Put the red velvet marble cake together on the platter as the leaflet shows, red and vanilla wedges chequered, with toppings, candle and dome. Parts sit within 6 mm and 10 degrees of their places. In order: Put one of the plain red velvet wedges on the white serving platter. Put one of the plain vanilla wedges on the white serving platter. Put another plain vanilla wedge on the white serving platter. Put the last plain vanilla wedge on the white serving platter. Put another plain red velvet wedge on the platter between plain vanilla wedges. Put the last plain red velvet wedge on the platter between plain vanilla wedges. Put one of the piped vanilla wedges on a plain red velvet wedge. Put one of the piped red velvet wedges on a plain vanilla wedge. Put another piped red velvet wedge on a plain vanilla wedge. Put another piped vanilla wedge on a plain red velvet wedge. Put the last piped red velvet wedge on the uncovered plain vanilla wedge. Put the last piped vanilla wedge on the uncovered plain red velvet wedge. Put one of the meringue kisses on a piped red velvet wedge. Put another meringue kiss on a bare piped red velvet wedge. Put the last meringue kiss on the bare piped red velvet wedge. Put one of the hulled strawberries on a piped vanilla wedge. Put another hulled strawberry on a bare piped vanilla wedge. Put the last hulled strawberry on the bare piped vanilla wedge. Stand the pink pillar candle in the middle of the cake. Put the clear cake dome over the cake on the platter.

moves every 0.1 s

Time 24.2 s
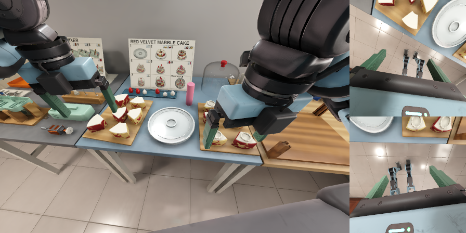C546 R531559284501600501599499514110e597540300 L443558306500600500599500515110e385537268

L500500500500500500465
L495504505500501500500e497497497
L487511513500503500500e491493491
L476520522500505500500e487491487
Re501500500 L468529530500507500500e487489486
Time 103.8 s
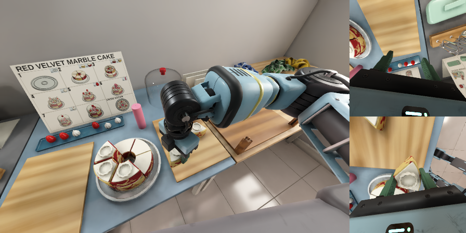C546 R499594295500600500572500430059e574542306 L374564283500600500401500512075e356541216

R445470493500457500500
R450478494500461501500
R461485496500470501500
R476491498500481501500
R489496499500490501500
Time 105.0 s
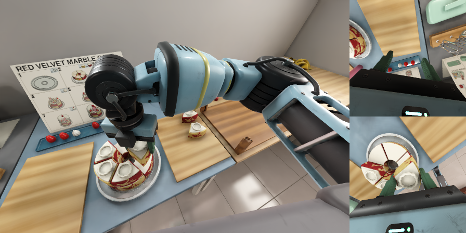C546 R475584292500600499599500488059e550538306 L374564283500600500401500512075e356541216

R497522499e497508500
R498528500e497510500
R496529500
R494525500
R495517501
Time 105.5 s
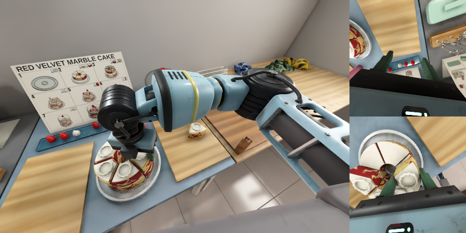C546 R472598292500600500599500489059e548544306 L374565283500600500401500512075e356541216

R498509501
R500504500
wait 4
R500500500
hold
hold
hold
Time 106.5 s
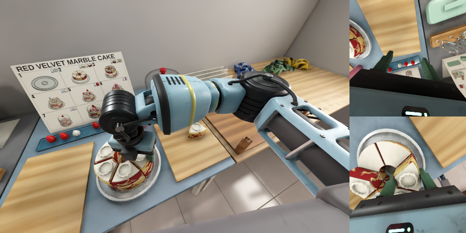C546 R472599292500600500599500489059e547545306 L374564283500600500401500512075e356541216

R500500500500500500516
hold
hold
hold
R500496500
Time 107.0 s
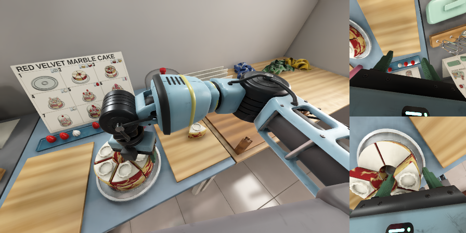C546 R472599292500600500599500489075e547545306 L374564283500600500401500512075e356541216

R500485501
R502474503500501500500
R505469507500504499500
R511472515500508499500
R519485527500514500500
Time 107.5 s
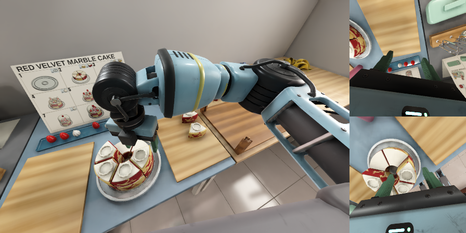C546 R475586297500600500598500481075e550539306 L374564283500600500401500512075e356541216

R526498537500520500500
R531505544500523500500
R533509547500524500500
R534511548500525500500
R534510547500525500500
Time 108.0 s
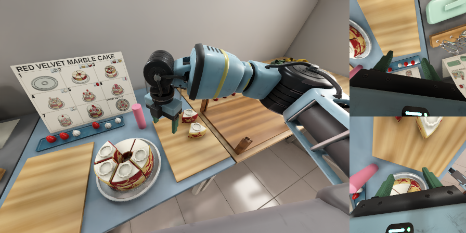C546 R491589319500600500583500444075e566541307 L374564283500600500401500512075e356541216

R533510547500525500500
R533510547500525500500
R534511548500525499500
R532510545500524499500
R527508538501520500500
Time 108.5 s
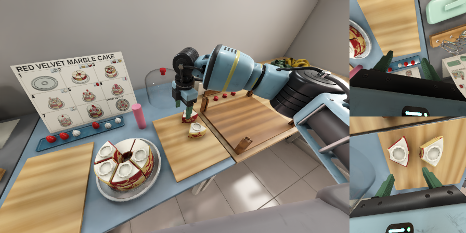C546 R511595346500600499545499410075e575544306 L374564283500600500401500512075e356541216

R520506529501515500500
R513504518501510500500
R507502510501505500500
R503501504500502500500
hold
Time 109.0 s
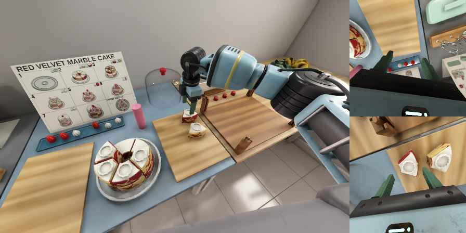C546 R516597353500600500532500405075e576545306 L374564283500600500401500512075e356541216

hold
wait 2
R504500500
R508500499500501500500
R506500499
R502500499
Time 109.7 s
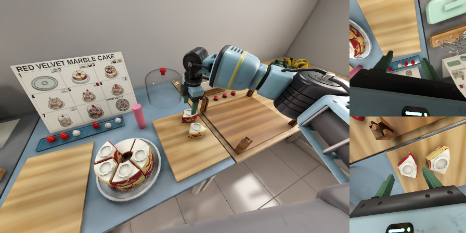C546 R518597353500600500532500405075e578545306 L374564283500600500401500513075e356541216

hold
hold
hold
R500511500
R500523500e500507500
R500529500
